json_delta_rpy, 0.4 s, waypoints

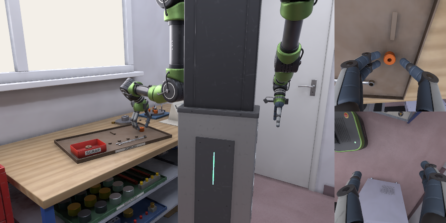R 600 -221 45, 0 0 -100, 100 0 0, 126, tips 0 -75 146, 12 74 147, -12 74 147. L 283 486 36, 0 0 -100, 87 -50 0, 42, tips 0 30 145, 12 -29 146, -12 -29 147. Base. Camera -929 -129 436, 91 35 -23, 35 -94 -1

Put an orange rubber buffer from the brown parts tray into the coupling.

{"right": {"position": {"x": -0.1, "y": -0.1, "z": 0.0}}, "left": {"position": {"x": 0.3, "y": -0.1, "z": -5.7}, "rotation": {"roll": 0.1, "pitch": -0.1, "yaw": 0.0}, "grip": 0.32, "thumb": {"thumb_x": 0.0, "thumb_y": -1.9, "thumb_z": 0.0}, "index": {"index_x": 0.0, "index_y": 2.0, "index_z": 0.0}, "middle": {"middle_x": 0.0, "middle_y": 2.6, "middle_z": -0.5}}, "base": {"forward": 0.1, "left": 0.0, "turn_left": 0.0}}
